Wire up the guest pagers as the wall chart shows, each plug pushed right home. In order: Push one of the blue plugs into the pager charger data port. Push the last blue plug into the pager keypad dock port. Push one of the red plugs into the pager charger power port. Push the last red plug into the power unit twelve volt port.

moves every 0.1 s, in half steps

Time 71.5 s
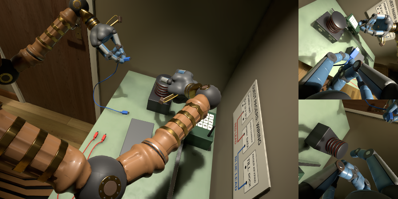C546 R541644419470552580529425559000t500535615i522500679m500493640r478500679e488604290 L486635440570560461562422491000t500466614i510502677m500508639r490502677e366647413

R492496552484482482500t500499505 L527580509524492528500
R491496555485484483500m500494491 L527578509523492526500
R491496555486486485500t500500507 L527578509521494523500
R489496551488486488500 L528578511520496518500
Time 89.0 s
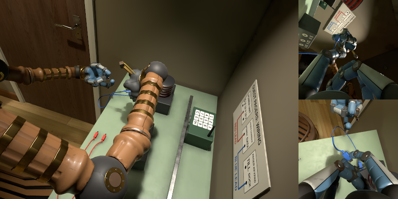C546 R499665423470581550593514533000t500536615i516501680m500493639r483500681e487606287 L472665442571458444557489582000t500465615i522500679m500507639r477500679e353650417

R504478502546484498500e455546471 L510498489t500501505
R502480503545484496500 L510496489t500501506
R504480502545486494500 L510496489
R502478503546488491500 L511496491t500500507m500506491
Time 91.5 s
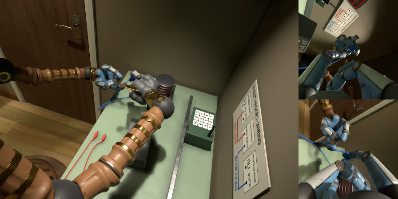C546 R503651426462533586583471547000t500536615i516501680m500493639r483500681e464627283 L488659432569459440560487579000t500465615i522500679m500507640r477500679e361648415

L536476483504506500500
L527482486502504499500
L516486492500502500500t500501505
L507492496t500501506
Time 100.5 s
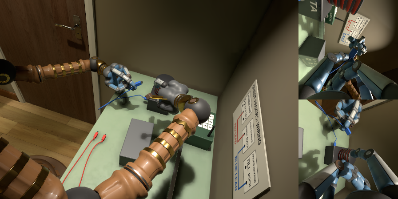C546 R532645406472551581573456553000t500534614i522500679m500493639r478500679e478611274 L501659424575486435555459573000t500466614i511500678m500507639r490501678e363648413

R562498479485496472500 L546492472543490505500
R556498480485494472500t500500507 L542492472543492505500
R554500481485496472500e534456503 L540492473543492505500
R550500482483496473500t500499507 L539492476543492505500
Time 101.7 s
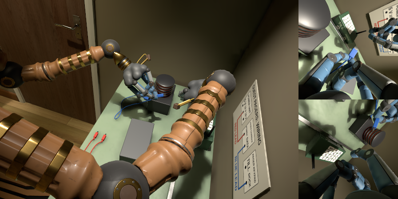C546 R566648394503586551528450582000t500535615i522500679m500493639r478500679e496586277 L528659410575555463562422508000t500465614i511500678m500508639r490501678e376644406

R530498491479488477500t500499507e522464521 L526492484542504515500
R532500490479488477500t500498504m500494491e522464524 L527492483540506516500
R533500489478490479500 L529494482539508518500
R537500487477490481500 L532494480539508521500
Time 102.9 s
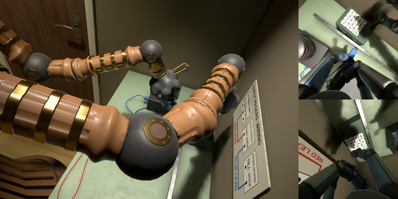C546 R590649386524595520497480598000t500535615i522500679m500493639r478500679e506570292 L547658400547588499580457458000t500465614i511500678m500508639r490501678e412622396

hold
Rt500499505
R498504501t500500506e502502511 L498504501e506500494
R498518501m500494491e502516511 L498516501e506514494
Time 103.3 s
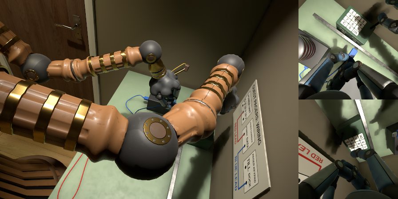C546 R590650386524595520498480598000t500535615i522500679m500493639r478500679e506569292 L547659400547588499580457458000t500465614i511500678m500507639r490501678e412623395

R497532499t500500507e502536511 L497532502e504530500
R496544500e500546512 L497544502e504538502
R497548502t500499507e500548512 L498550501e504538502
R497544502t500498504m500494491e500548512 L497546499e504538502
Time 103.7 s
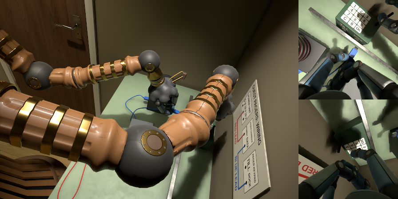C546 R590660386524595520498480598000t500535615i522500679m500493640r478500679e506578292 L547668400547588499580457458000t500465614i511500678m500508639r490501678e412631395

R497538499e501544509 L496538500e505538501
R496526500e502538508 L496528500e507536500
R496510500t500499505 Le509518499
Rt500500506
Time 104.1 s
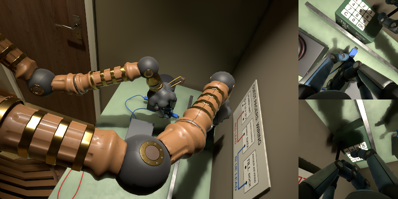C546 R590666386524595520498480598000t500534614i522500679m500493639r478500679e506586292 L547675400547588499580457458000t500465614i511500678m500507639r490501678e412640395

Rm500494491
Rt500500507 L497500502
hold
hold
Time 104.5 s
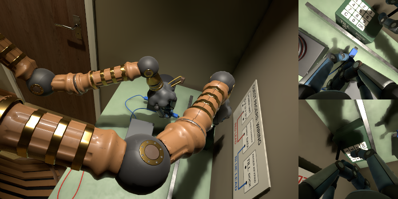C546 R590666386524595520498480598000t500535615i522500679m500493640r478500679e506586292 L547675400547588499580457458000t500465614i511500678m500508639r490501678e412639395

R497516499t500499504m500494491 L513508494503500498500
R495532499t500498504 L529520490507500496500
R493542500 L543536486509500495500
R493542500t500499505 L549548484509500495500
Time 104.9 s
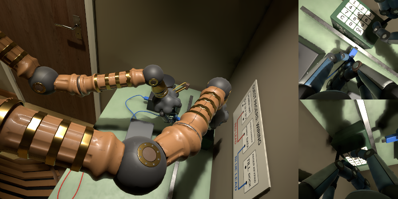C546 R590674386524595520498480598000t500534614i522500679m500493639r478500679e505589293 L555681398549587503579457456000t500466614i511500678m500507639r490501678e415636394

R494532501 L533552489
R494522501t500500506m500494491 L513548494502500496500
R496510500499500498500t500500507 L502538499
R496504500 L497524499
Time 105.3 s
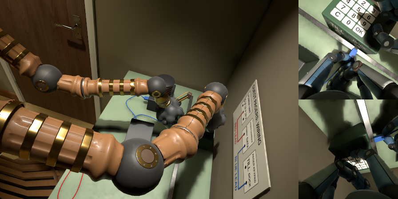C546 R589678386524595520497480598000t500535615i521501678m500493639r478500679e504592293 L559691397550586505578457455000t500465614i511500678m500508639r490501678e418633394

Ri503499501 L497512499
Rt500499504i505498501m500494491
Ri507497502
R498502501i509496503
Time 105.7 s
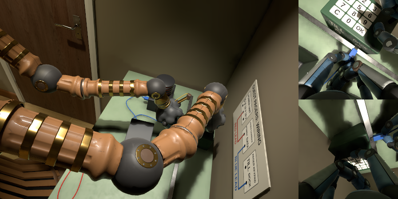C546 R589678386524595520497480598000t500535615i521501677m500493640r478500679e504593294 L559692397550586505578457455000t500465614i511500678m500508639r490501678e418633394

Rt500499505i508496504
R496504500t500499506i506496503 L502502499502502503500
R496506500i504496503 L505504497505502504500
R497508499t500500507i503496503m500494491 L503502498504502502500
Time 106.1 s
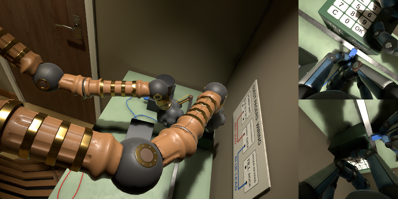C546 R589679386524595520497480598000t500535615i520500677m500493639r478500679e504593294 L560693396549587506578460453000t500465614i511500678m500508639r490501678e420631394

Ri503496502
Ri503496503
Rt500499504i505496503m500494491
R499506498t500498504
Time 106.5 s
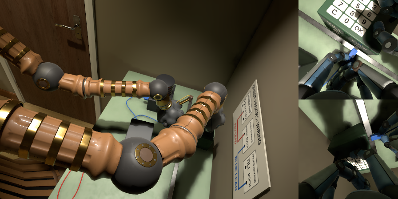C546 R589679386524595520498480598000t500535615i519500677m500493640r478500679e504593294 L560693396549587506578460453000t500465614i511500678m500508639r490501678e421631394

R497506499i507496504
R496506500t500499505i508497504 L500498500502500499500
Ri509497504m500494491 L502496499
R493506500t500500507i511497505 L502496499
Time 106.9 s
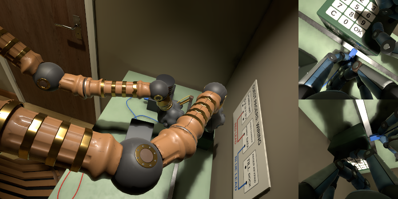C546 R589679386524595520498480598000t500535614i519500677m500493639r478500679e504593294 L561693396549587507578460452000t500465614i511500678m500507639r490501678e421630394

Ri512497505 L502498499
L502500499499498498500
Ri512498505 L502498499498498497500
Rt500499504m500494491 L502498499500500496500
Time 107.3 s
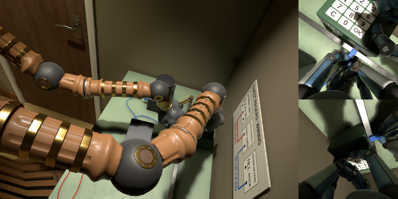C546 R589679386525595520497480598000t500535615i519500676m500493640r478500679e504593294 L561693396550586507578459453000t500465614i511499678m500508639r490499678e421630394

L502500499500502496500
L503500498500500496500
Rt500499505 L502498499498500497500
Rt500499506i512499505 L502498499i490503494r510502494
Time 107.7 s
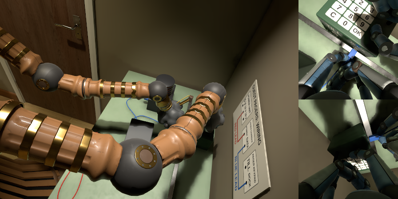C546 R589679386525595520497480598000t500535615i518500676m500493639r478500679e504593294 L562693396552585506577457453000t500465614i511498678m500507640r490498678e420631394

Li488505493r512504493
Rt500500507m500494491 Li488507493r512506493
Lt500501505i488508493r512507493
Ri512498505 L503498498t500501506i488508493r512508493
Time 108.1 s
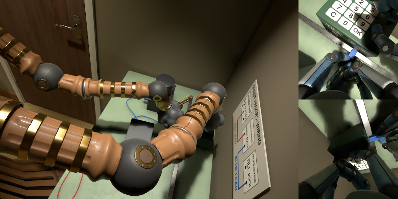C546 R589679386525595520497480598000t500535615i518500676m500493640r478500679e504593294 L561693396552585506577457453000t500465614i511500678m500508639r490500678e420631394

R496506500t500499504m500494491e502498511 L505500497500500496500i488508493
Rt500498504 L508500498499500494500
R496506500 L510500497
Rt500499505i512497505 L511500495498500497500
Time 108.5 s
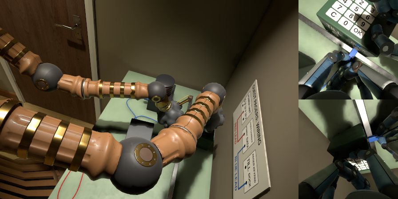C546 R588679386525595520497480598000t500534614i518500675m500493639r478500679e504592294 L562694396553584506576455453000t500466615i511501678m500507640r490501678e420632394

Rm500494491 L511498495499500494500
Rt500500506i512498505 L511498495499500494500
Rt500500507i512499505 Lt500501505i489499494r510499495
R495504503 L508498498498500497500i488498493r512498493
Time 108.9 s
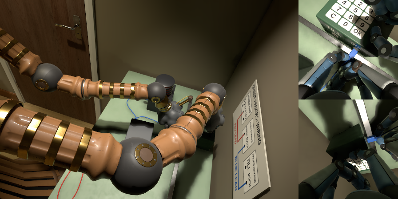C546 R588679386525595520497480598000t500535615i517499675m500493639r478500679e504592294 L563694395555583505575453453000t500466614i511498678m500508639r490499678e419632394

Ri511500505
Rt500499504i511501505m500494491 Lt500500506i488503493r512502493
Ri511502505 L502502499t500500507i488506493m500506491r512505493
Ri510502505 Li488508493r512508493
Rt500499505
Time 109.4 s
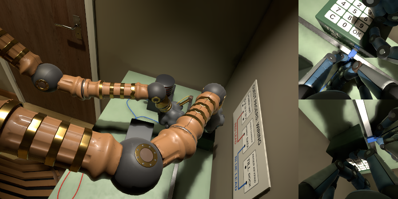C546 R588679386525595520498480598000t500535615i517500674m500493640r478500679e504592294 L563694395556583505575452454000t500465615i511498678m500507640r490498677e419632394

Rt500499506i510503505
Rm500494491 L504500495499496498500
R495500503t500500507 L505498492
R493490504500498500500 L503498493
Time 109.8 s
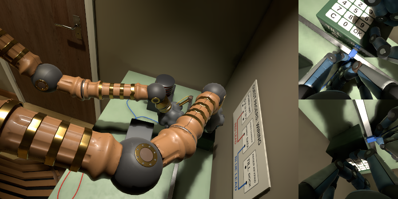C546 R588679386525595520497480598000t500535615i518501675m500493639r478500679e504592294 L563694395556583505576452455000t500465615i511499678m500507640r491499677e419632394

R492480502498496501500 L501498497500498500500
R489474502492492502500t500498504i506499503m500494491 L499498498
R485472502485486502500i501498502m500494491
R483478503485484502500i497498500
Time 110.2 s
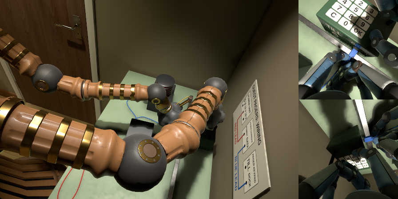C546 R586675386522596516491486599000t500534614i527501680m500493640r478500679e506589295 L563694394555583506576453456000t500465615i511501678m500507639r491501677e419632393

R488484503486486504500t500499505m500494491
R493490500t500500506i496499499
hold
R497498499t500500507m500494491
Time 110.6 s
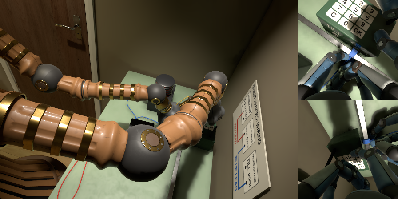C546 R585673386520597511485492599000t500535615i523500679m500493639r478500679e506586297 L563694394555583506576453456000t500465615i511501678m500507640r491501677e419632393

hold
Ri498500500r495500500
Rt500499504m500494491
Ri498500500r495500500
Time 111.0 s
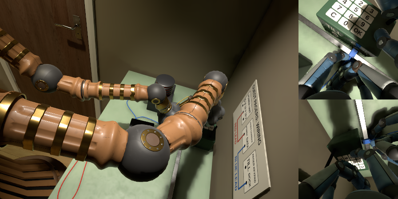C546 R585673386520597511485492599000t500535615i521500679m500493640r475500678e507586298 L563694394555583506576453456000t500465615i511501678m500507639r491501677e419632393

Rr495500500
Rt500499505r495500500
Rt500499506r495500500
Rr494500500
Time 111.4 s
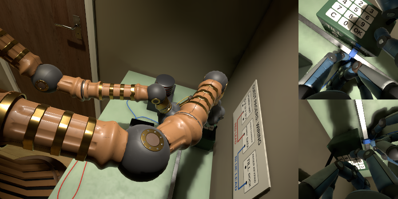C546 R585673386520597511485492599000t500535615i520500679m500493639r469500678e507586298 L563694394555583506576453456000t500465615i511501678m500507640r491501677e419632393

Rt500500507m500494491r494500500
Rr493500500
Rr492500501
Rt500498504m500494491r491500501
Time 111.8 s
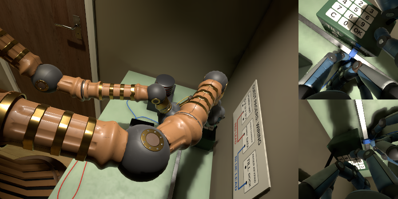C546 R585673386520597511485492599000t500535615i520500679m500493640r461500679e507586298 L563694394555583506576453456000t500465615i511501678m500507639r491501677e419632393

Rr491500501
Rr491500501
Rt500499505i495500500r494500499
Rt500500506m500494491r488500502
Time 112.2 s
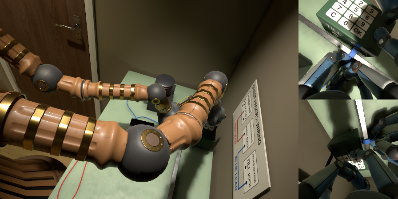C546 R585673386520597511485492599000t500534614i519500679m500493639r451500680e507586298 L563694394555583506576453456000t500465615i511501678m500507640r491501677e419632393

Rr488500502
Rt500500507r487500502
Rr490500500
Rr491500499
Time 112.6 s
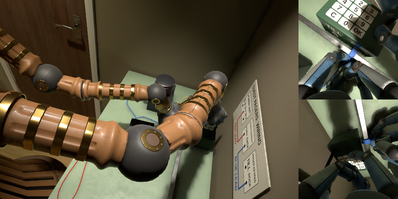C546 R585673386520597511485492599000t500535615i515500679m500493640r436500681e507586298 L563694394555583506576453456000t500465615i511501678m500507640r491501677e419632393

Rt500499504m500494491r491500499
Rt500498504r491500499
Rr491500499
Rt500499505r491500499
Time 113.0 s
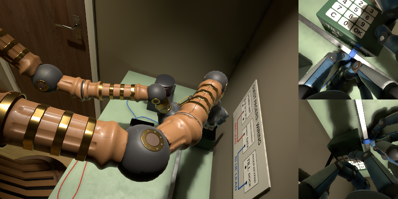C546 R585673386520597511485492599000t500534614i515500679m500493639r426500680e507586298 L563694394555583506576453456000t500465615i511501678m500507640r491501677e419632393

Rt500500506m500494491r492500499
hold
Rt500500507
R497498499498498501500
